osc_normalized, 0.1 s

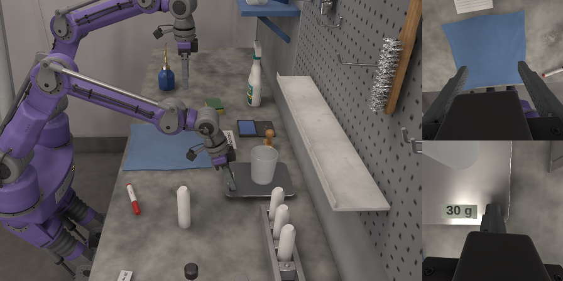R 627 -225 36, 34 -3 -94, -7 -100 0, 0. L 482 26 276, 0 0 -100, 0 -100 0, 80. Camera 525 -1100 789, 3 83 -56, 100 -3 1

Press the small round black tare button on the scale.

[0.001, 0.000, -0.014, 0.000, 0.000, 0.000, 0.99, 0.000, 0.000, 0.000, 0.000, 0.000, 0.000, -1.00]
